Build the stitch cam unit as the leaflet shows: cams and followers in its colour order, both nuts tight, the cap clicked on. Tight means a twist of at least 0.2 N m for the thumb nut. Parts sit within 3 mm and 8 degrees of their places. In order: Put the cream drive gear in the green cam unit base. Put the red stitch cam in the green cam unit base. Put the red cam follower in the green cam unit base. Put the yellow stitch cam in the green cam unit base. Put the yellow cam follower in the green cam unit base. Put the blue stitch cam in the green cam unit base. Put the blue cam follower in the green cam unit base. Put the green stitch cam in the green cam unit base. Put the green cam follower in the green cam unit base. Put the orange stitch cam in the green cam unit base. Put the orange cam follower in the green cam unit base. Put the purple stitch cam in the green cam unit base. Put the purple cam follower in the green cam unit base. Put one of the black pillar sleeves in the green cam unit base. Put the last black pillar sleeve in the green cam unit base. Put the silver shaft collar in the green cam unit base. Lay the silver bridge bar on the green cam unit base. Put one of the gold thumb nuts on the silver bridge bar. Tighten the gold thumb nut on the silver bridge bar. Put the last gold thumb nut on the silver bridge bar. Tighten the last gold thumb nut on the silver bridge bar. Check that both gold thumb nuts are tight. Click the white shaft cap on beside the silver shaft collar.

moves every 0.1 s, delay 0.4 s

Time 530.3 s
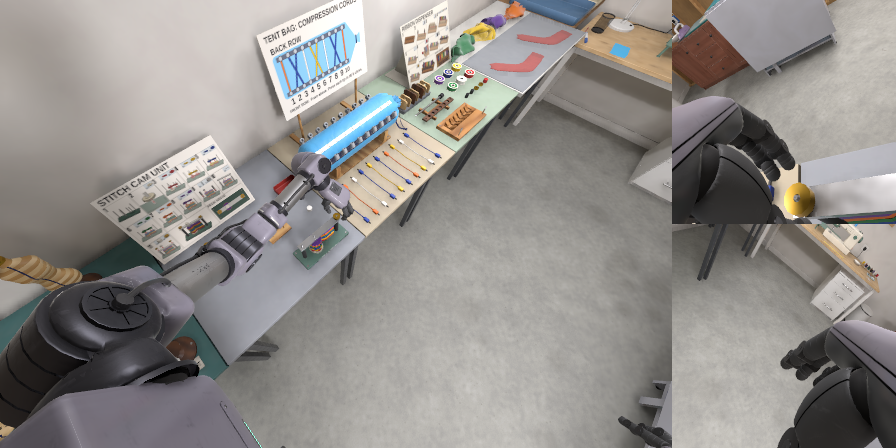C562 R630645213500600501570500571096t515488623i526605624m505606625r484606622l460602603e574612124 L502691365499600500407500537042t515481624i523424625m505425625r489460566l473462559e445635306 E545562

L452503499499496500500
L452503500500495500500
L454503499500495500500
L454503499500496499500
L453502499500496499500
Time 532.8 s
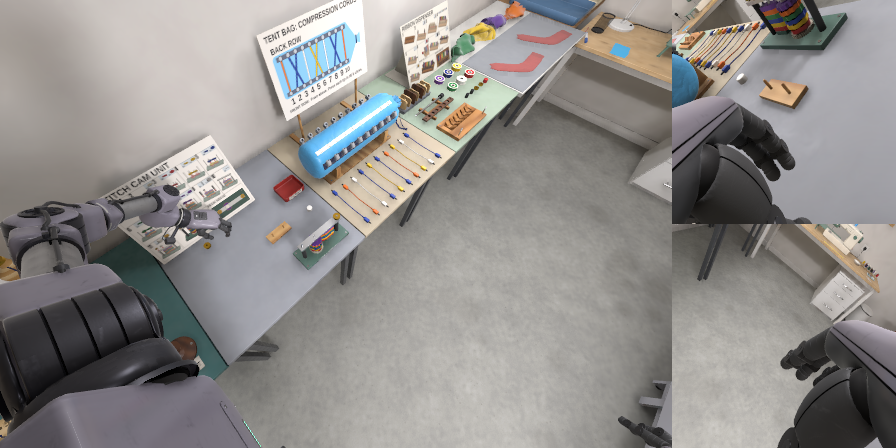C562 R630645213500600501570500571096t515488623i526605624m505606625r484606622l460602603e574612124 L390711351500600499406500466042t515481624i523424625m505425625r489460566l473462559e375600297 E545562

L499510500500497500500
hold
hold
hold
L500502500500498500500
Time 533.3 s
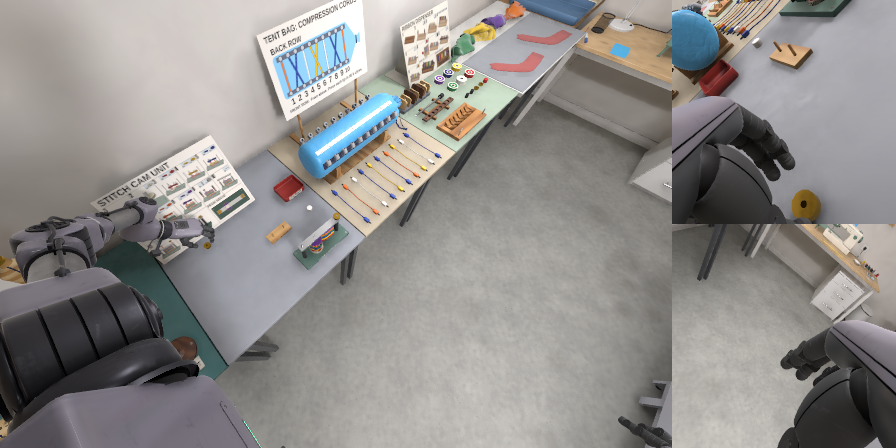C562 R630645213500600501570500571096t515488623i526605624m505606625r484606622l460602603e574612124 L376717346500600499414500450042t515481624i523424625m505425625r489460566l473462559e376606293 E545562

L499505500500496500500
L499508501500494500500
L500509501500492500500
L500510501500491500500
L500511500500491500500
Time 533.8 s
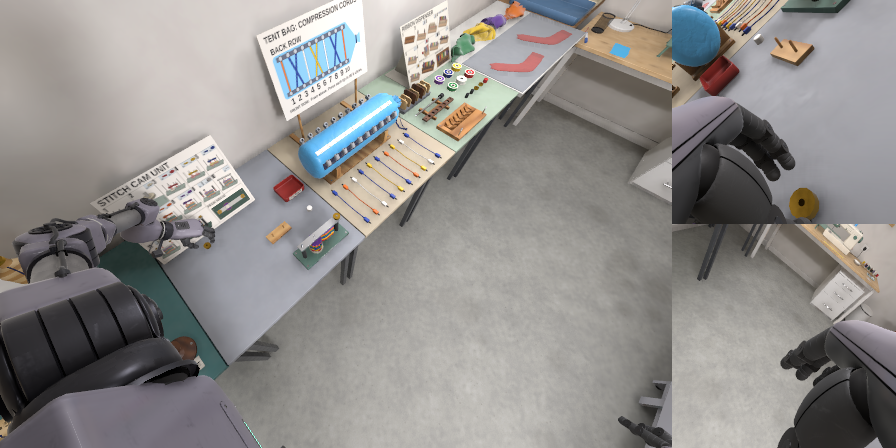C562 R630645213500600501570500571096t515488623i526605624m505606625r484606622l460602603e574612124 L375718347500600499415500447042t515481624i523424625m505425625r489460566l473462559e376607292 E545562

L500509500500493500500
L500506499500495501500
L500503500500497501500
L500501500
hold
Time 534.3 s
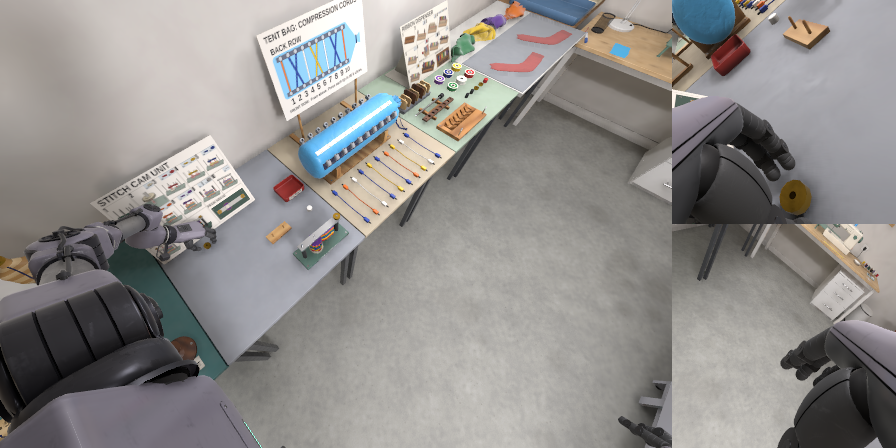C562 R630645213500600501570500571096t515488623i526605624m505606625r484606622l460602603e574612124 L375723347500600499423500436042t515481624i523424625m505425625r489460566l473462559e378611291 E545562

hold
Lt500497500i500504500m500504500
Lt500496500i500505500m500505500
Lt500496500i500505500m500505500
Lt500496500i499505500m500505500
Lt500497500i499505500m500505500
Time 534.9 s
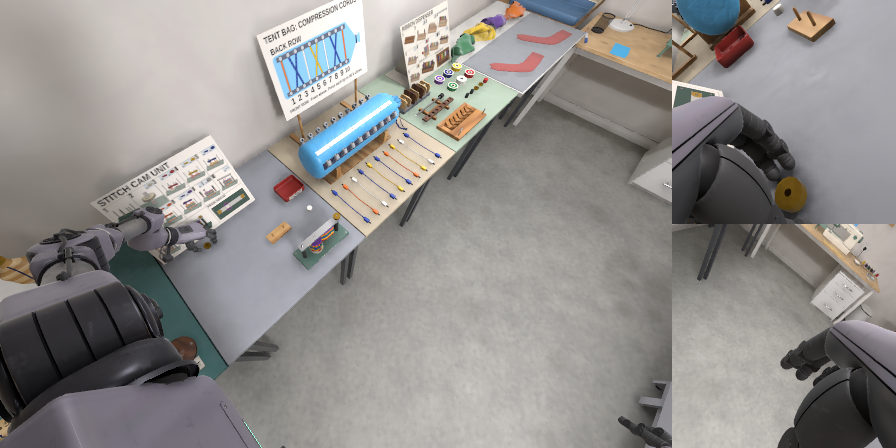C562 R630645213500600501570500571096t515488623i526605624m505606625r484606622l460602603e574612124 L375724347500600499425499434040t515481624i523425625m505426625r489460566l473462559e377611290 E545562

Lt500497500i499505500m500505500
Lt500496500i499506500m500505500
Lt500496500i499506500m500505500
Lt500496500i499506500m500505500
Lt500499500i500502500m500501500
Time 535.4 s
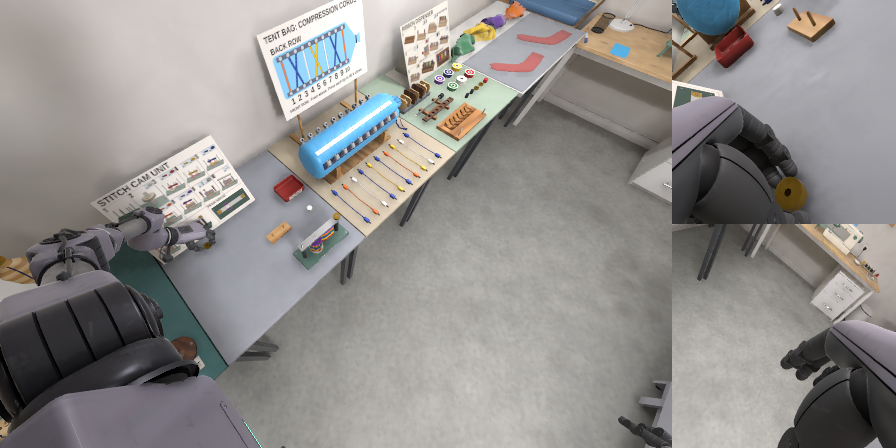C562 R630645213500600501570500571096t515488623i526605624m505606625r484606622l460602603e574612124 L375724347500600499425499434026t515475624i522434626m505434625r489460566l473462559e377611290 E545562

Lt500493498i500503498m500502498r500500499l500500499
Lt501487496i500506497m500505497r500500497l500500497
Lt501485496i499507497m500506497
Lr500500497l500500498
Li499508498m500507498r500500497l500500498
Ll500500498
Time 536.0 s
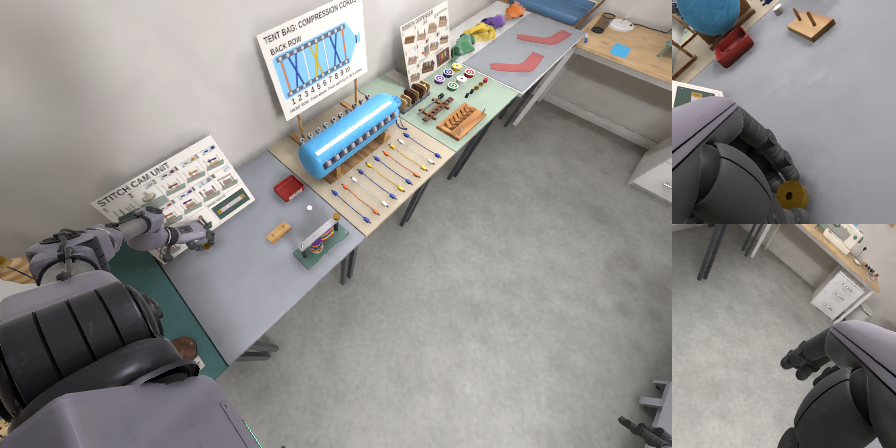C562 R630645213500600501570500571096t515488623i526605624m505606625r484606622l460602603e574612124 L375724347500600499425499434021t515474624i522438626m505438626r489460566l473462559e377611290 E545562

Lr500500497l500500498
hold
Lm500507497r500499497l500499498
hold
hold
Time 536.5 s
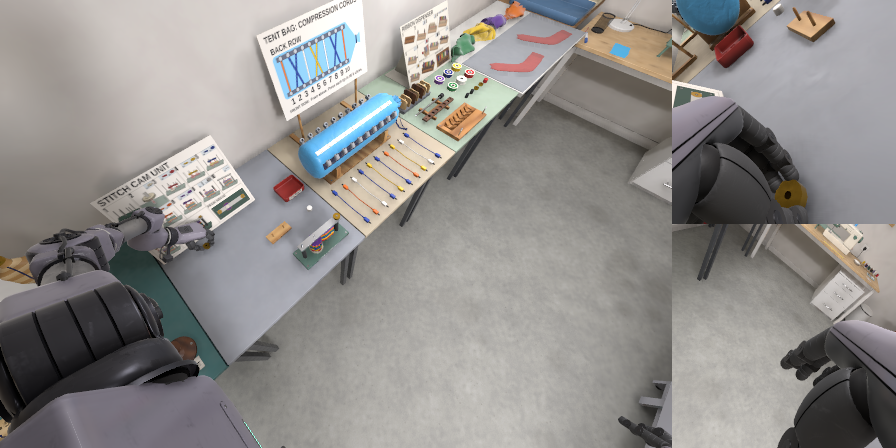C562 R630645213500600501570500571096t515488623i526605624m505606625r484606622l460602603e574612124 L375724347500600499425499434019t515472624i522438625m505438625r489460561l473462555e377611290 E545562

Lr500499498l500499498
hold
hold
L500497500
L501494501500501500500
L501490502500502500500
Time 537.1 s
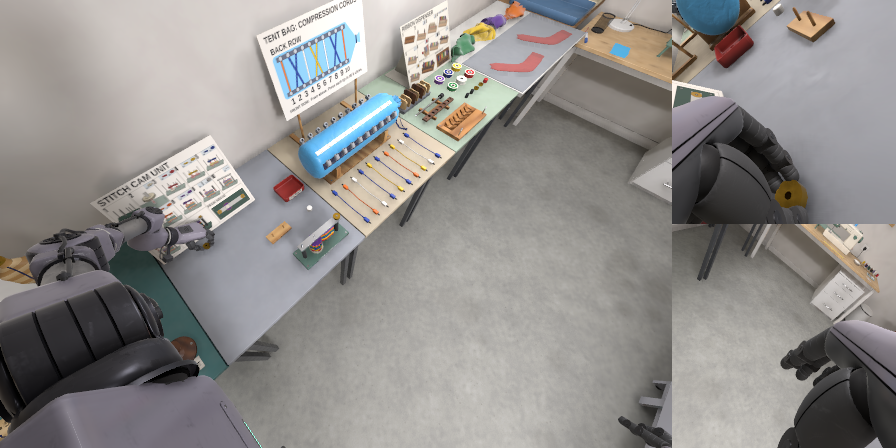C562 R630645213500600501570500571096t515488623i526605624m505606625r484606622l460602603e574612124 L375724347500600499425499434019t515472624i522438625m505438625r488458556l472461552e377611290 E545562

L501487502500503500500
L502486500500503500500
L505486500500504500500
L516486501500508499500
L527485503500513499500
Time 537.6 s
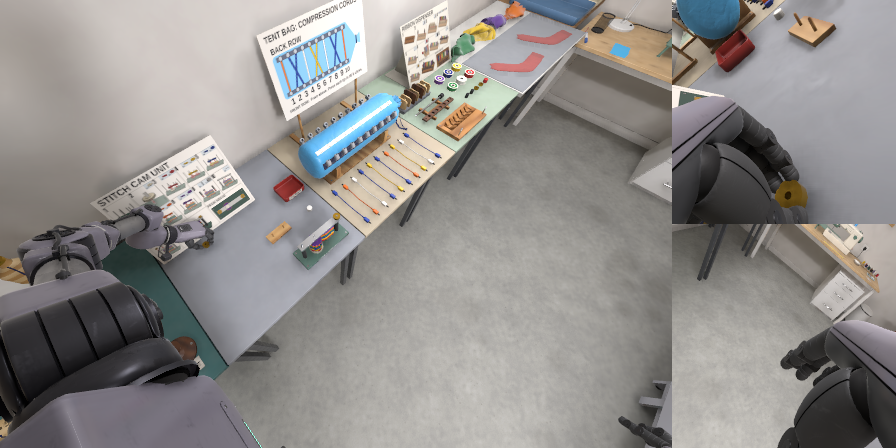C562 R630645213500600501570500571096t515488623i526605624m505606625r484606622l460602603e574612124 L376721347499600499424499435019t515472624i522438625m505438625r488458556l472460551e376609291 E545562

L535485504500516500500
L538487505500516500500
L540487504499516500500
L540487503499516500500
R500500500 L536487501500514500500
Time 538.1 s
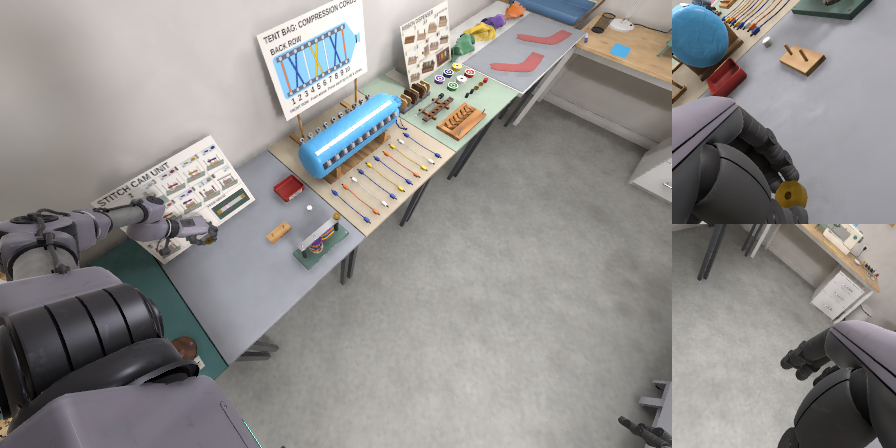C562 R630645213500600501570500571096t515488623i526605624m505606625r484606622l460602603e574612124 L383713348500600500415500447019t515472624i522439625m505438625r488458556l472460551e373600294 E545562

L535487500500511499500
L536486497500508499500
L537486494500506500500
L538486492500505500500
L538485493500504499500
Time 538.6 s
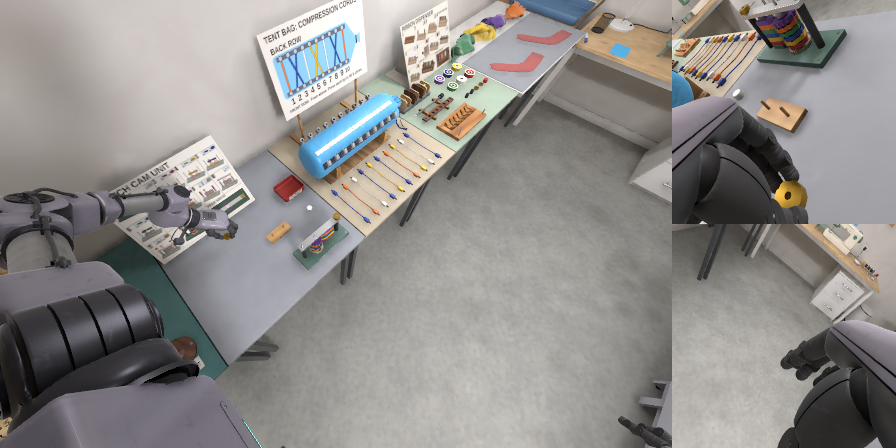C562 R630645213500600500570500571096t515488623i526605624m505606625r484606622l460602603e574612124 L403707349499600499404499471019t515472624i522439625m505438625r488458556l472460551e374592300 E545562

L537485494500504499500
L535485494500504500500
L531488494500504500500
L527490495500504500500
L522492495
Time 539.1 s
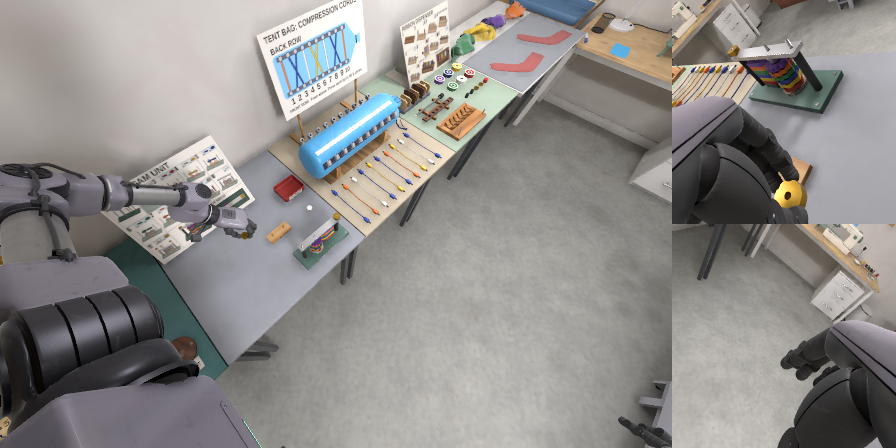C562 R630646213500600500570500571096t515488623i526605624m505606625r484606622l460602603e574612124 L424699346500600500402500482019t515472624i522439625m505438625r488458556l472460551e377582309 E545562

L518493497500502499500
L516494497500502500500
L516495497500502500500
L518494497500502500500
L520493497500502499500
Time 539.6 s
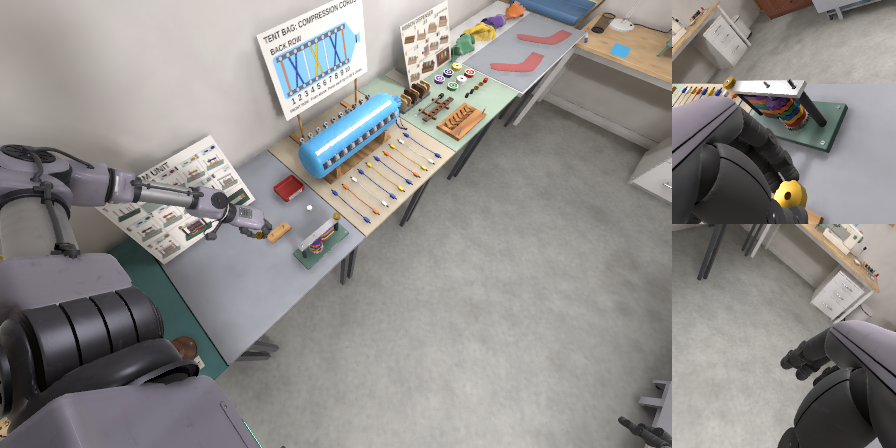C562 R630645213500600501570500571096t515488623i526605624m505606625r484606622l460602603e574612124 L436694344499600499401499487019t515472624i522439625m505438625r488458556l472460551e379578312 E545562

L525491496500503499500
L529489495500503500500
L530491493501502500500
L528494492501502500500
L525497492t502486496i500506498r500499500l500499500
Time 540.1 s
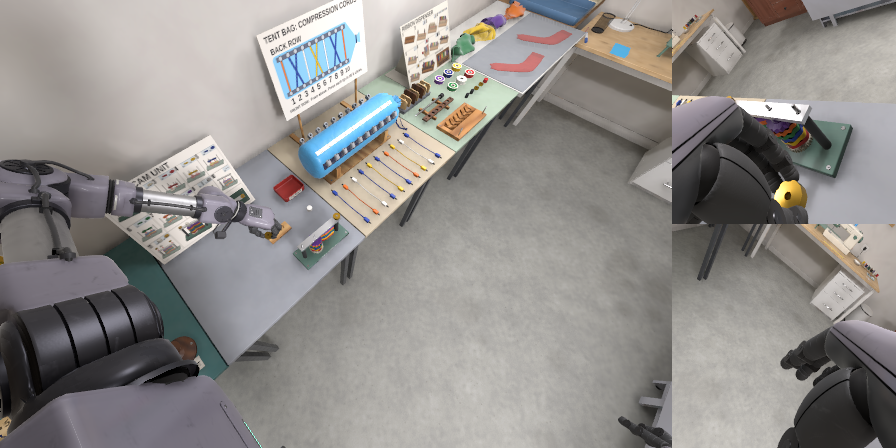C562 R630646213500600501570500571096t515488623i526605624m505606625r484606622l460602603e574612124 L445691342500600499400499491019t515472624i522439625m505438625r488458556l472460551e377582309 E545562

L523499494
L523501494
L525502493
L526501493
L525502493
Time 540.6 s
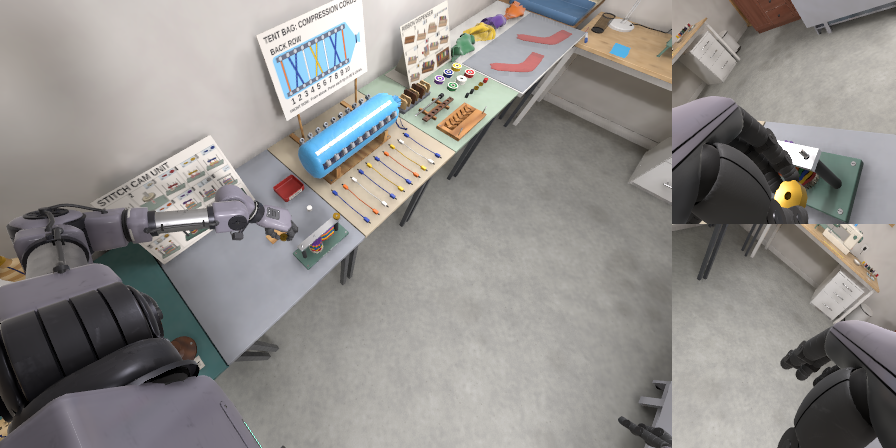C562 R630645213500600500570500571096t515488623i526605624m505606625r484606622l460602603e574612124 L459687339499600499400499494019t515472624i522439625m505438625r488457556l472460551e376601298 E545562

L517505495
L507508498
L501507500
L500505500
hold
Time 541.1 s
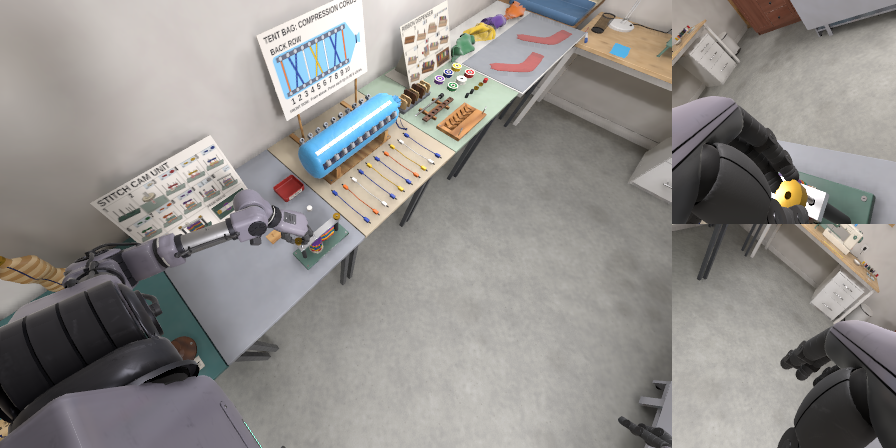C562 R630645213500600500570500571096t515488623i526605624m505606625r484606622l460602603e574612124 L472688336500600500400500494018t516472624i522438625m505438625r488457556l472459551e385623287 E545562

hold
hold
L500501500
L500502500
L500503500
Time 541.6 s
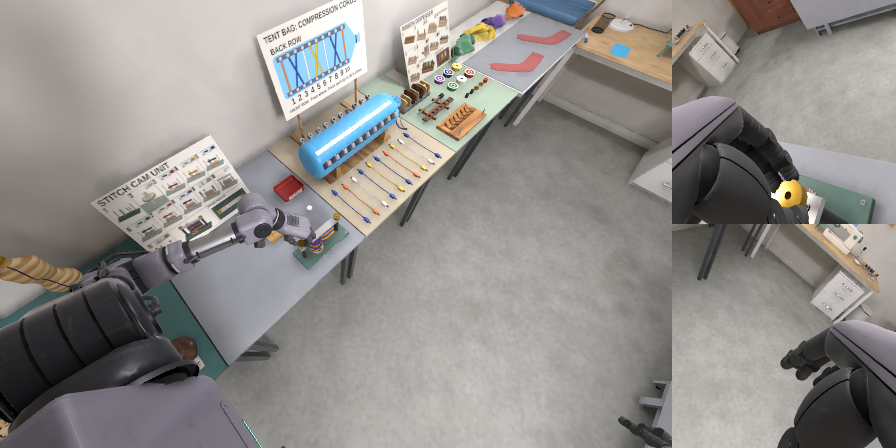C562 R630646213500600501570500571096t515488623i526605624m505606625r484606622l460602603e574612124 L473691335499600500400499494018t516472624i522438625m505438625r488457556l472459551e389628284 E545562

L500502500
L500502500
L500502500
L500502500
L500502500
L500503500
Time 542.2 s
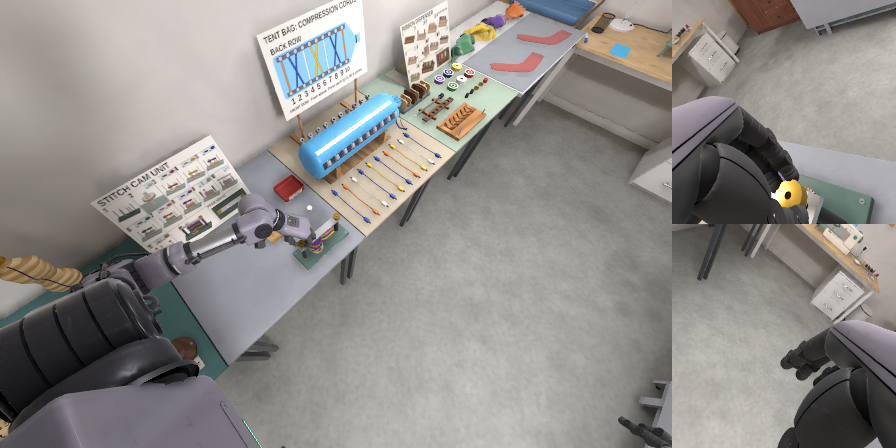C562 R630646213500600501570500571096t515488623i526605624m505606625r484606622l460602603e574612124 L473692335499600500400499494018t516472624i522438625m505438625r488457556l472459551e389629283 E545562

L500503500
hold
hold
hold
L500501500
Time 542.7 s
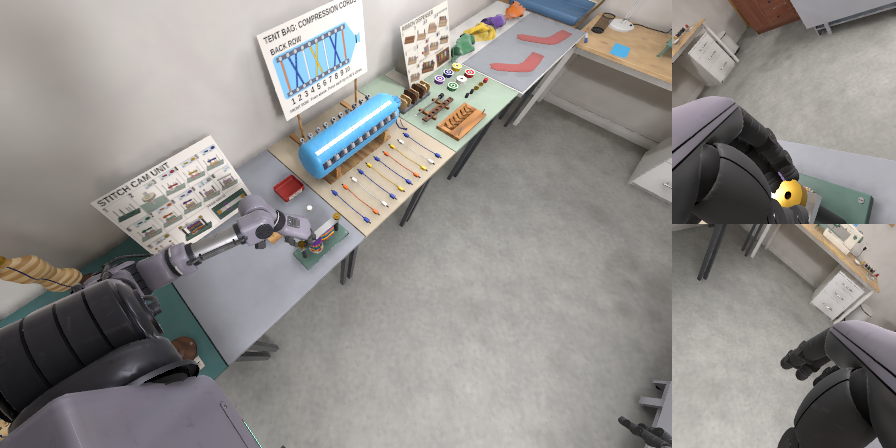C562 R630646213500600501570500571096t515488623i526605624m505606625r484606622l460602603e574612124 L473693335499600500400499494018t516472624i522438625m505438625r488457556l472459551e390630282 E545562

L500502500
L500502500
L500502500
L500503500t500487497
hold
L500501500
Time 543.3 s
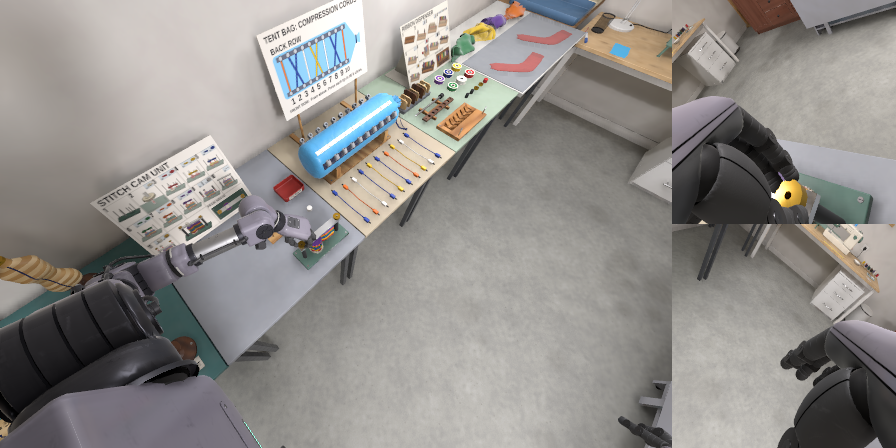C562 R630646213500600501570500571096t515488623i526605624m505606625r484606622l460602603e574612124 L473694335499600500400499494018t516472624i522438625m505438625r488457556l472459551e391630282 E545562

hold
hold
L500500500500508500500
L500500500500515500500
L500500500500519500500
